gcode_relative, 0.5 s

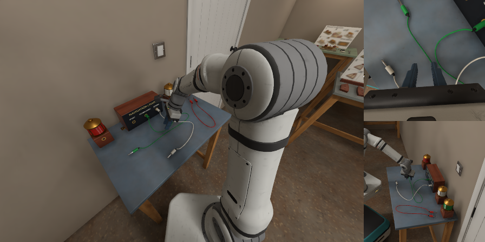R 441 269 96, -13 37 -92, 94 35 1, 29. Base. Camera 5 156 565, 71 5 -70, 7 -100 0

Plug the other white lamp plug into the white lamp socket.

G91 G1 X-71.2 Y-35.1 Z-16.5 A0.0 B-0.1 C27.5 S28.8
